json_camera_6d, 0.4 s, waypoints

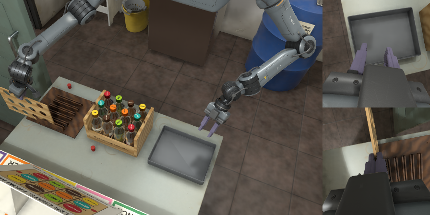R -638 -53 1370, -37 44 82, 38 -73 57, 5. L 195 102 1313, -44 82 37, -74 -57 37, 39. Base. Camera 2134, 6 -60 -80
{"right": {"position": [-0.638, -0.053, 1.370], "rotation": [-0.846, -0.523, -0.104, 0.380, -0.729, 0.570], "gripper": 0.005}, "left": {"position": [0.195, 0.102, 1.313], "rotation": [-0.510, 0.105, -0.854, -0.737, -0.566, 0.370], "gripper": 0.039}, "base": [0.000, 0.000, 0.000]}

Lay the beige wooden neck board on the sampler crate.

{"right": {"position": [-0.603, -0.123, 1.304], "rotation": [-0.822, -0.567, -0.051, 0.354, -0.578, 0.735], "gripper": 0.000}, "left": {"position": [0.195, 0.102, 1.313], "rotation": [-0.510, 0.105, -0.854, -0.737, -0.566, 0.370], "gripper": 0.039}, "base": [0.000, 0.000, 0.000]}
